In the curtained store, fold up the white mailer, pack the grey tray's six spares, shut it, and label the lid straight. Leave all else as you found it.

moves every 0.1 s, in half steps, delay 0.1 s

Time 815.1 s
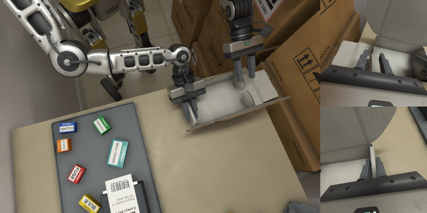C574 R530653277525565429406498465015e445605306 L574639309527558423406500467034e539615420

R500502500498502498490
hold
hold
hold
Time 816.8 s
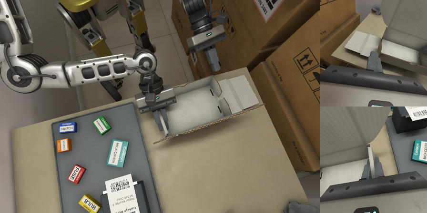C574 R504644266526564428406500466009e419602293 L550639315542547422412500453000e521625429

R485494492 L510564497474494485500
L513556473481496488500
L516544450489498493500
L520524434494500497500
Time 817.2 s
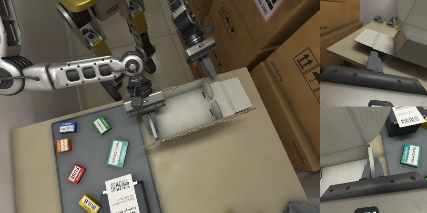C574 R498642263525564428406500467009e413601292 L552652314550527418415500448000e503630427

L524510434498500502500
R500500500 L519486458495498511500
R500502500 L508468483491498525514
R500510502 L499462496490498533506
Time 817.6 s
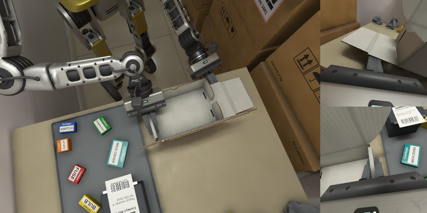C574 R498642263525564428405500467009e413601292 L556654301550525417415496448000e502629413

R498520500 L494468497492496535509
R498528500 L491478495494494535500
R496528500 L491482493494494534510
R498528500 L491484493494494534500
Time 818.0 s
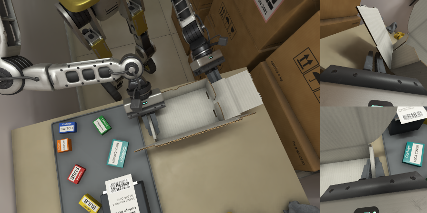C574 R498645263527565429406503466011e412602293 L556648301546532417421472446008e510628416

R500528500 L493486493496494534509e521494494
R500528500 L491488493498494534500
R500528502497498506504 L489486491496492536513
R501518504e508500501 L489490489498490536500
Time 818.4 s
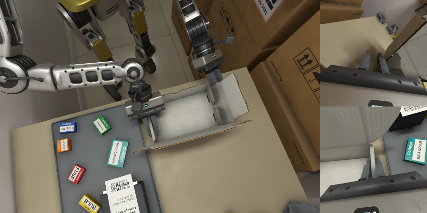C574 R498650263526565428405502468011e413604294 L554646299541540418433452444021e514627414

L490488487500490534514
L492488487500488534500
R501502504495496505500 L492488487500488534513
L490488483500488534500
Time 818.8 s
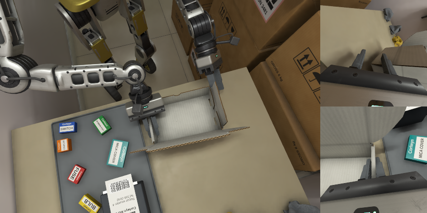C574 R498652262526565429405503469013e413603294 L552644297535549421453436439046e513626410

R503502508495496505490 L484486480500488532512
L482488480500486532500
L479486477502484532512
L477486473502484532500
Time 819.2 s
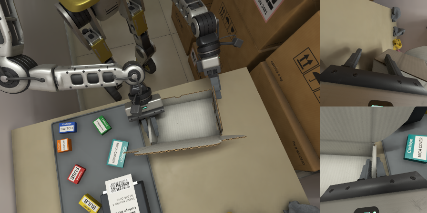C574 R497652262525565428404505471015e413604294 L551642295530557424476428436068e510625403

R509502511493490509492 L473488473503486529503
R502504502493494509497 L484498484507498509500
L487504490509514489500
R500502500 L489506491511522477500
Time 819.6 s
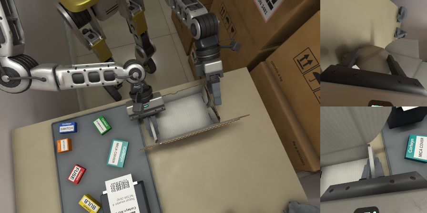C574 R498652263525565429405502468009e414604294 L546639290526564427494426433082e507622395

L489506491511524473500
L489508491509524473500
L491510491509524475496
L493510491509524475500
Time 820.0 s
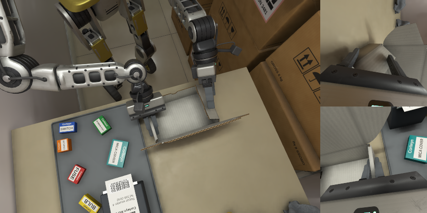C574 R498652263524565428405500468009e414604294 L544640288526564428470434431082e510621395

L493510491509522475496
L493510493509522475500
L495508493509524473496
L497510494511524473500
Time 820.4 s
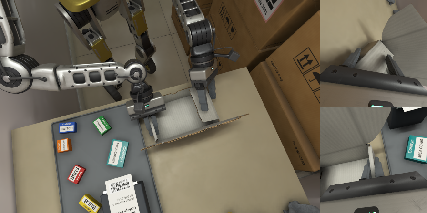C574 R498652263524565428405500468009e414604294 L543642286525564428447447434074e514620396

L499510492511522475497
L499508492509522475500
L501508494509522475497
L501508494509522475500
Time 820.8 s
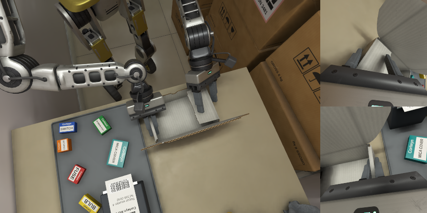C574 R498652263525565428405500468009e414604294 L542644285526564428427464442067e519619395

L503510494509524475497e528488499
L503510494509524475500e530488500
L503510494509522475497
L502510496509522475500
